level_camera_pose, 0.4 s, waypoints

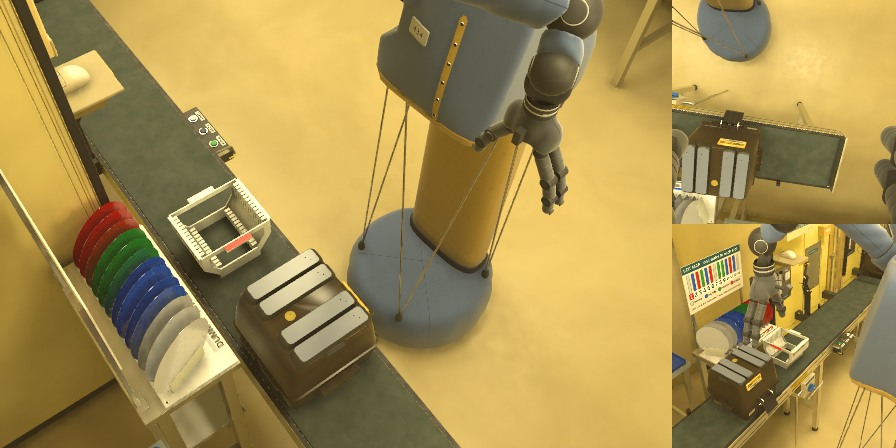R 361 1110 850, 0 100 0, 68 0 -74, 152, tips 0 -92 177, 15 90 178, -15 90 178. Base. Camera 1811, 1 84 55, 100 -2 0
R590777462500600500568500426152t500500500i500500500m500500500 B500500500

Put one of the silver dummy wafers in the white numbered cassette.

B552570531
